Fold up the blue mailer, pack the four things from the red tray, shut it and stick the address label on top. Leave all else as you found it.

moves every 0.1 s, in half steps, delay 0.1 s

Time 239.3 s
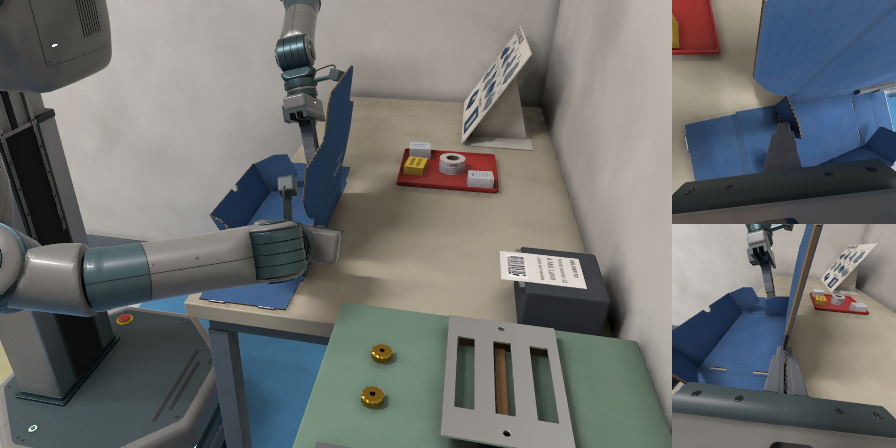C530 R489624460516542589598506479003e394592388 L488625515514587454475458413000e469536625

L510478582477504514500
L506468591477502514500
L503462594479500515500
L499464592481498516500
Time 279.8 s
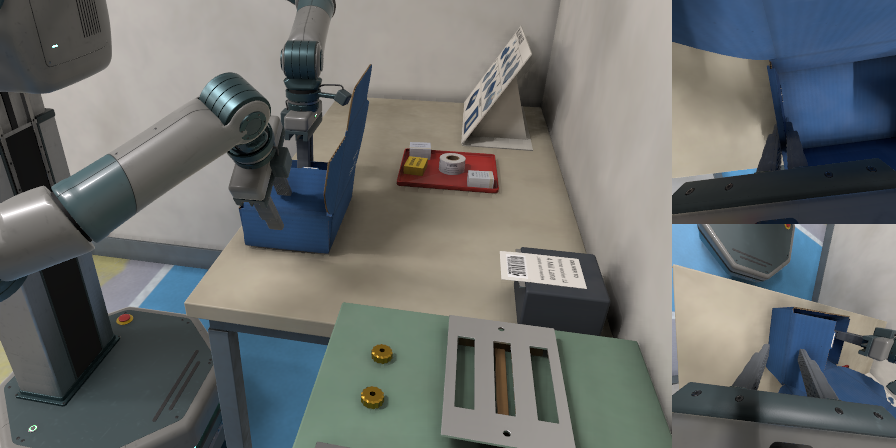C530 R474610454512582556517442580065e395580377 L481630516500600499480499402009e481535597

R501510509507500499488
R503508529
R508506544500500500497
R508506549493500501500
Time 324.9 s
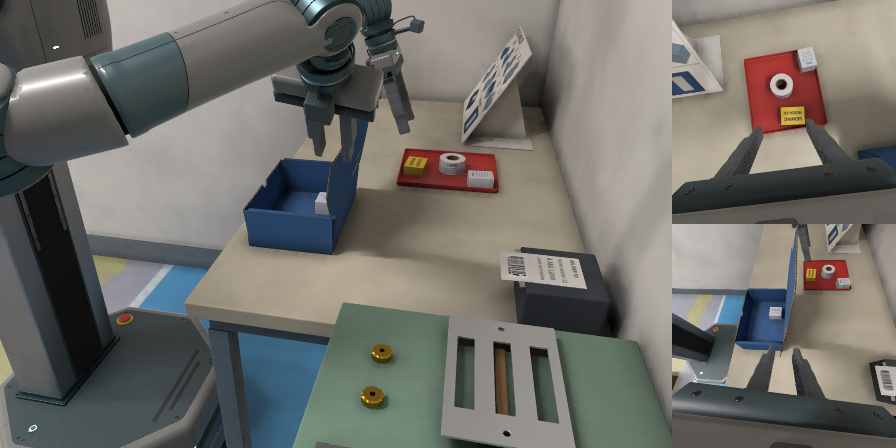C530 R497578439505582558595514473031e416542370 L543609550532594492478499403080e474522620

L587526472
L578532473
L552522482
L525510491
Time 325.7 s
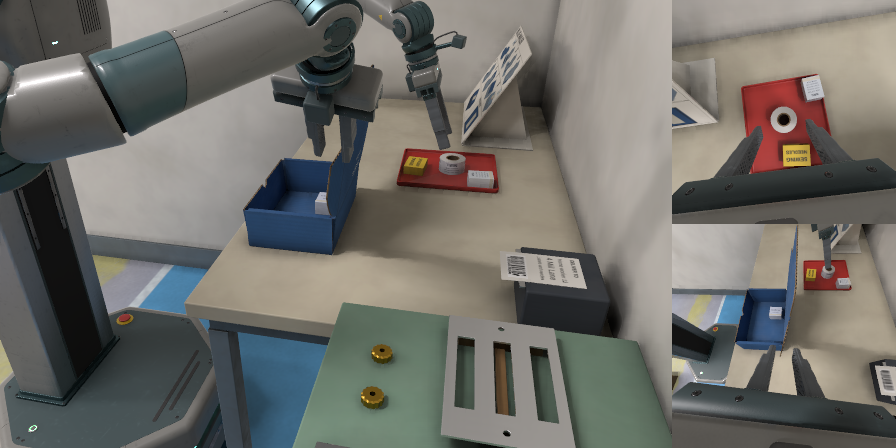C530 R497578439505582558595514473031e416541370 L560614544533594492478500403080e479526607

hold
L498498499
L498498499
hold
L498498499
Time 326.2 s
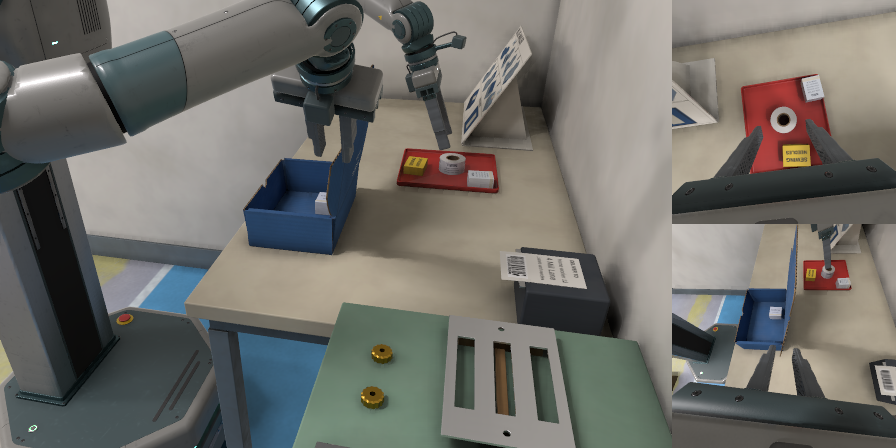C530 R497578439505582558595514473031e416541370 L560615544533594492478500403080e479526607

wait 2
L503512499
L508526497
L512536496
L513538494
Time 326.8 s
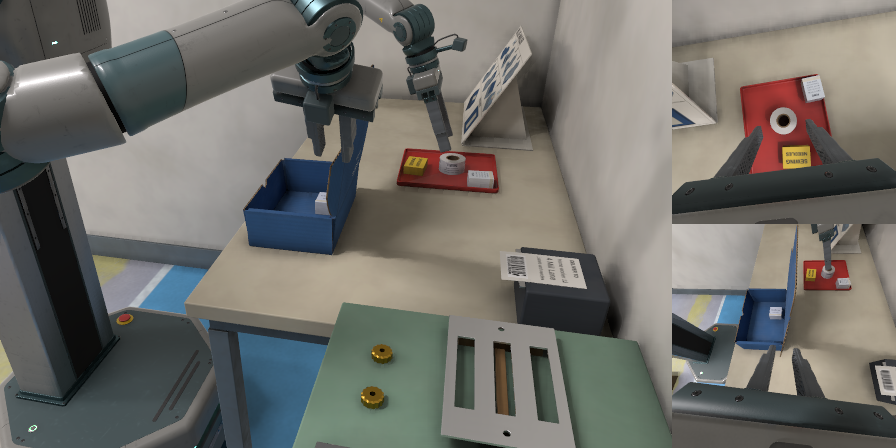C530 R497578439505582558595514473031e416541370 L561618544533594492478500403080e480529605

L512536496
L512536496500500500503
L514534497
L514534497500500500497
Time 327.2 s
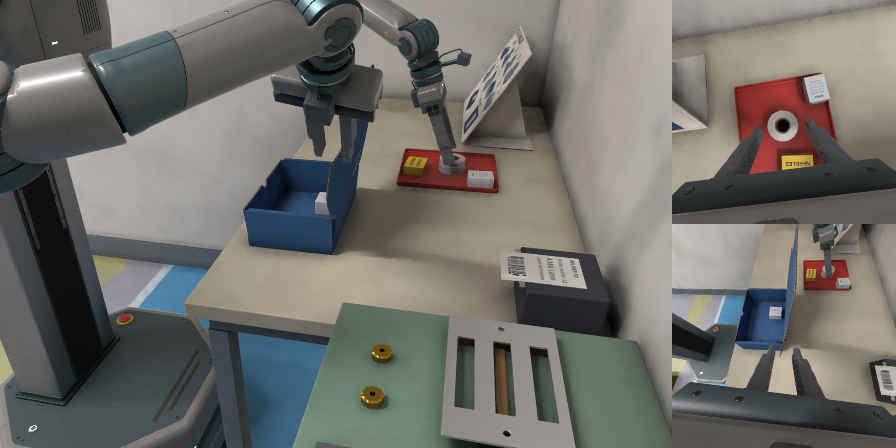C530 R497578439505582558595514473031e416541370 L564625543533594492478499403083e481533601

L507524499
L503510499
L499500502501500498500
L497498501501500498495
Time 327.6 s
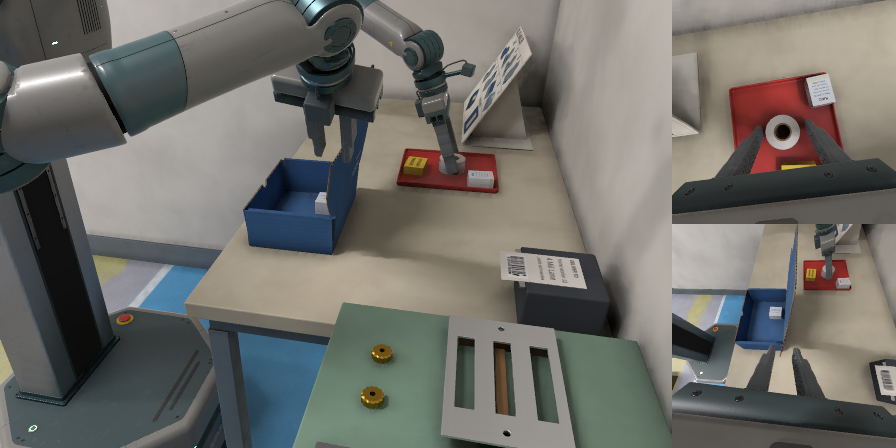C530 R497578439505582558595514473031e416541370 L566629542533594492478499403078e481535598

hold
L497498501500500500495
hold
L497498501500500500495
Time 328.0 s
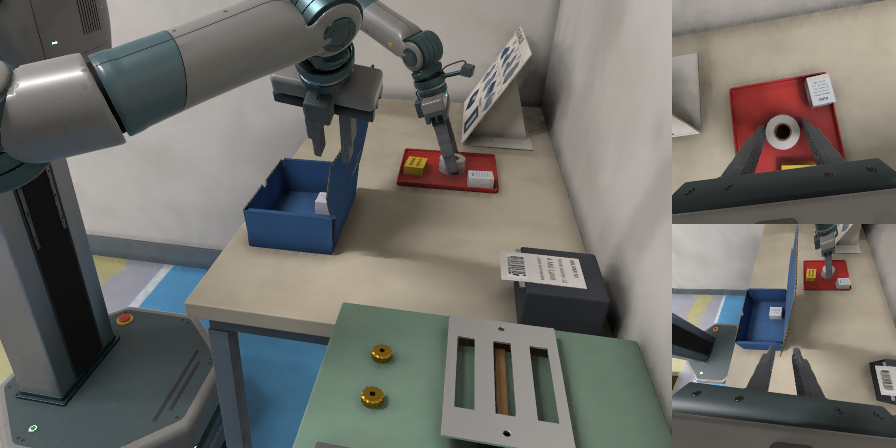C530 R497578439505582558595514473031e416541370 L566629543533594492478500403068e481535598

hold
L498498499500500500495
hold
L498498499500500500495
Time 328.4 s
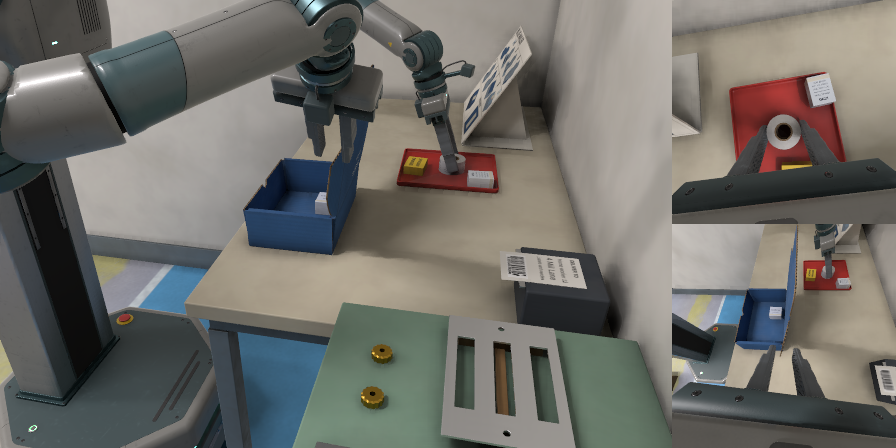C530 R497578439505582558595514473031e416541370 L566629542533594492478500403058e481535598

hold
L497498501500500500495
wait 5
L497496503
hold
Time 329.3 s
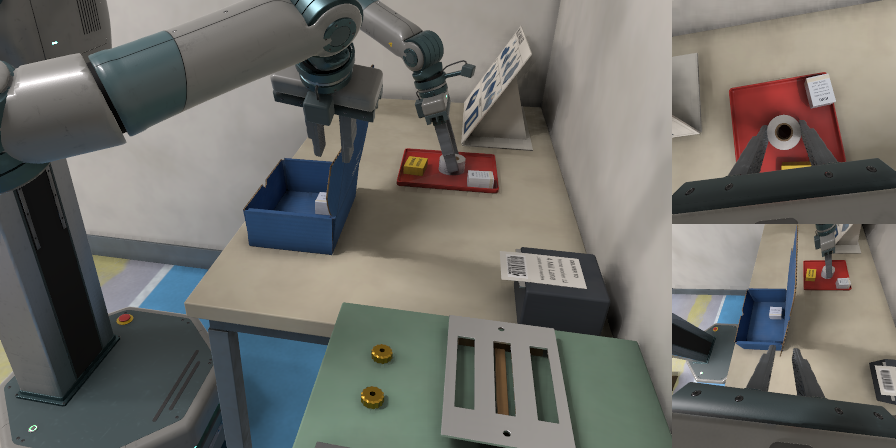C530 R497578439505582558595514473031e416541370 L566629542533594492478500403056e481535598

hold
hold
L496482500
L493468501
L487456506
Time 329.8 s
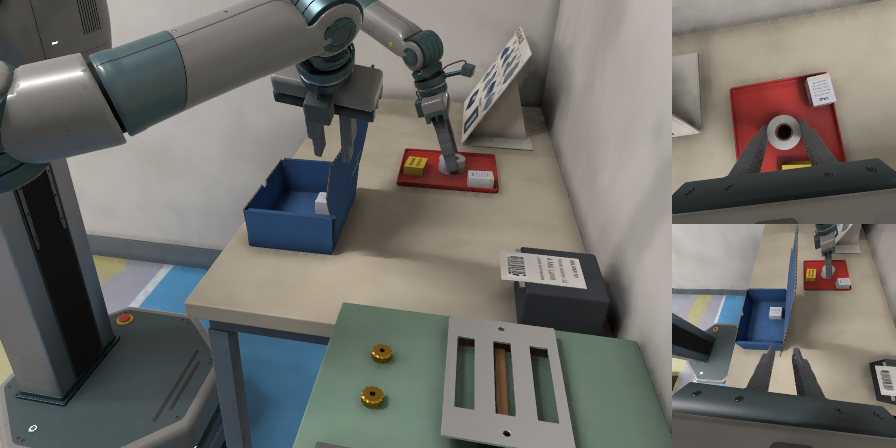C530 R497578439505582558595514473031e416541370 L566628543533594492478500403056e481534599

L479452509
L455452516
L431452526
L403452536
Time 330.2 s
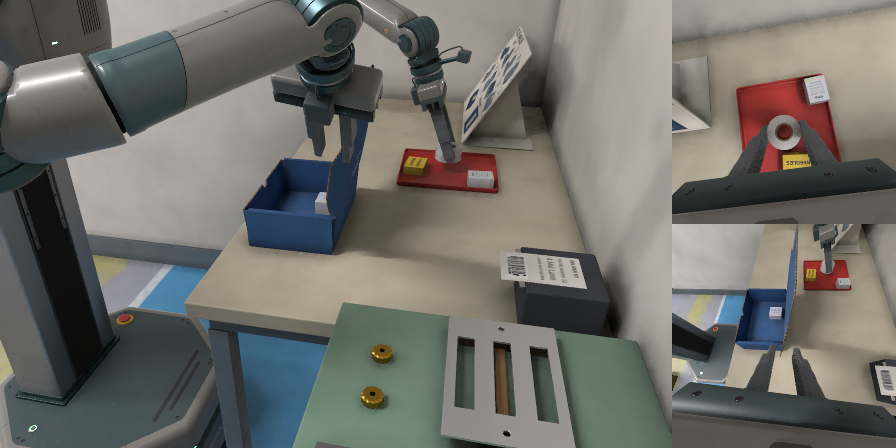C530 R497578439505582558595514473031e416541370 L561620544533594493478500403056e479528608

L386452542
L378456541
L377460537499500502500
L380466529e458476572
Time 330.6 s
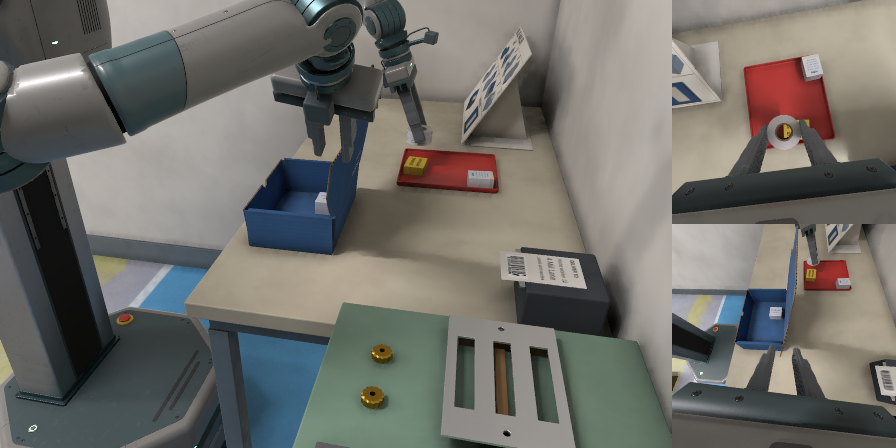C530 R497578439505582558595514473031e416541370 L542612551534594492478500403056e471523625

L383470524
L385472518
L386476514
L395480503
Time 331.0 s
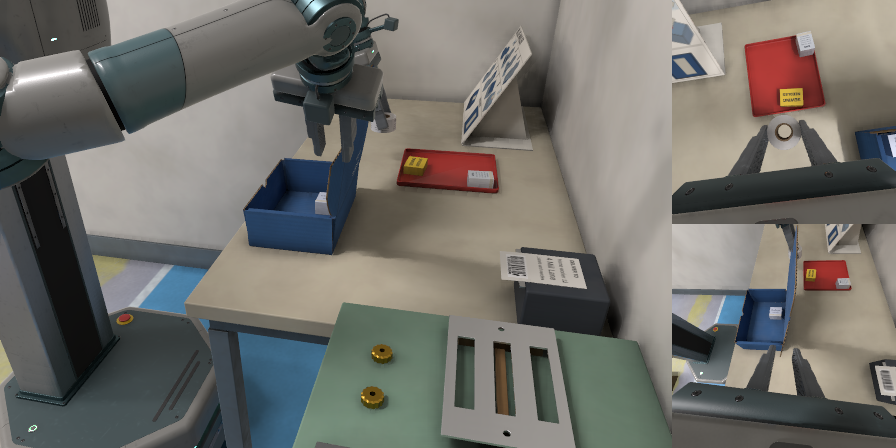C530 R497578439504582558595514473031e416541370 L522606555534594492478500403056e464520636

L402486486
L406490455e516500481
L408494428
L423496408
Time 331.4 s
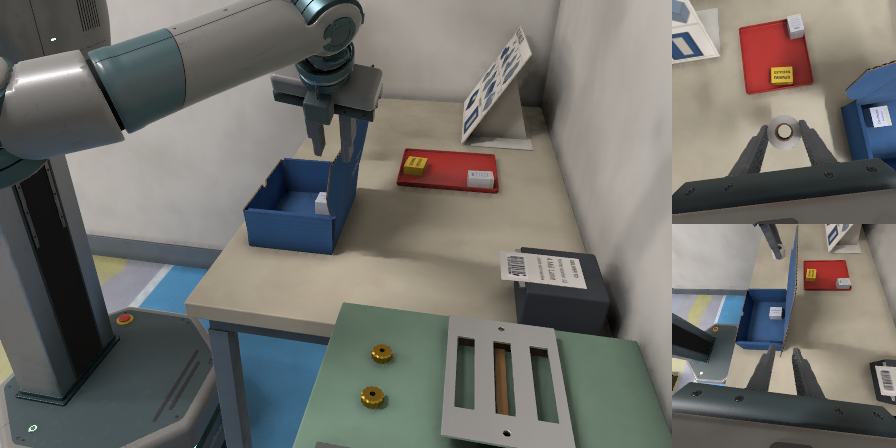C530 R497578439505582558595514473031e416542370 L504604551534594492478500403056e464520636

L440494398
L454496395
L462496396
L467498394e552506387
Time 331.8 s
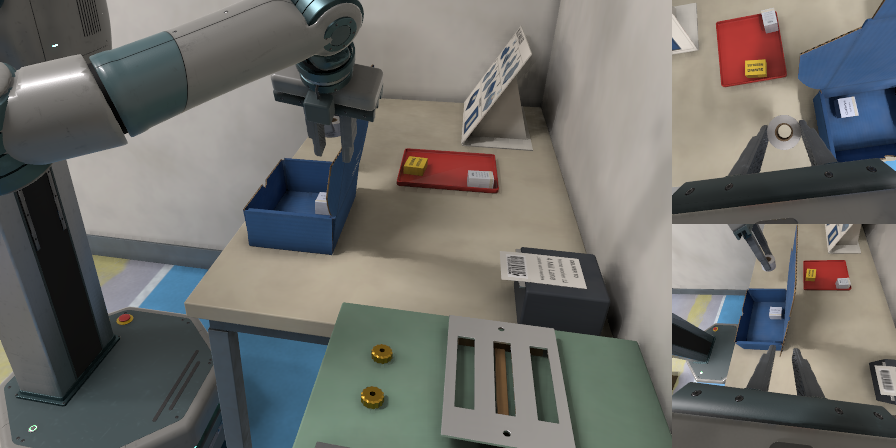C530 R497578439505582558595514473031e416542370 L494603534533594492478500402056e474522619

L468500392
L470500388
L471504389498500499500
L476506384
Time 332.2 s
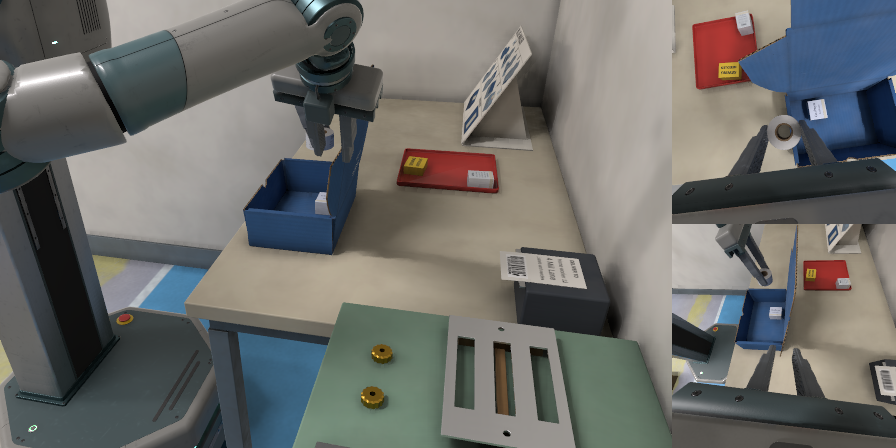C530 R497578439505582558595514473031e416541370 L489604514533594493478500402056e482523598

L480510380
L489516373
L499522370
L508530385
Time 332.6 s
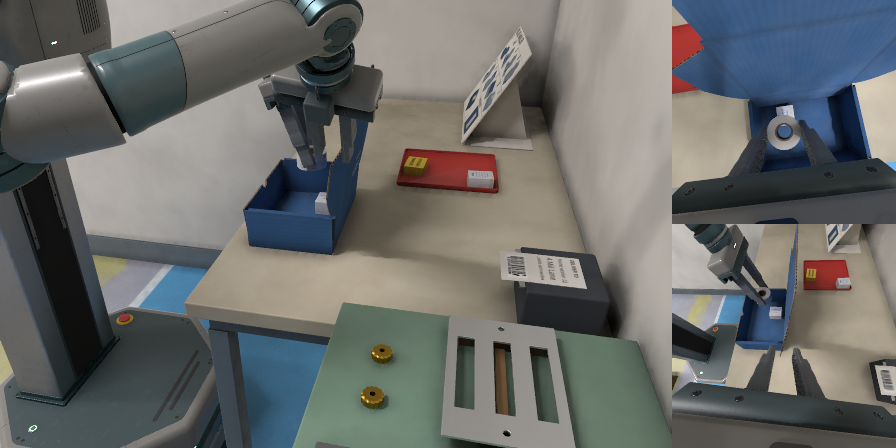C530 R497578439505582558595514473031e416541370 L487606493533594493478500402056e486527575

L512536406
L513548441
L513558468
L511568489
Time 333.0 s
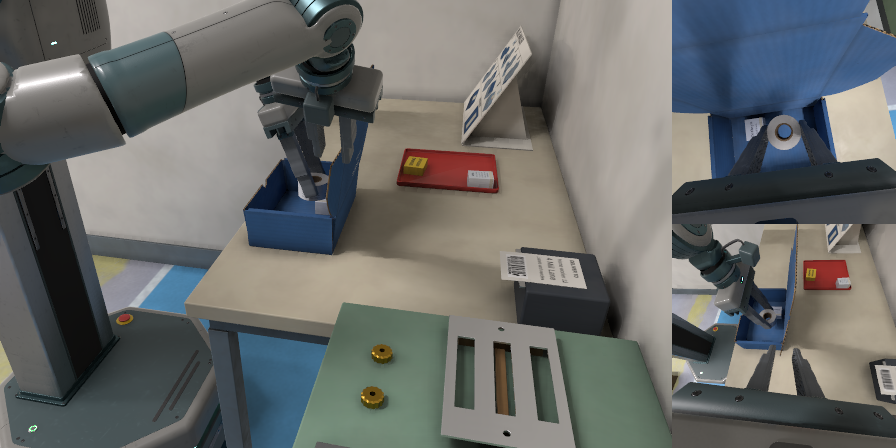C530 R497578439505582558595514473031e416541370 L489614477533594493478500402056e485533562

L508570497
L504560500
L502544501
L501528503
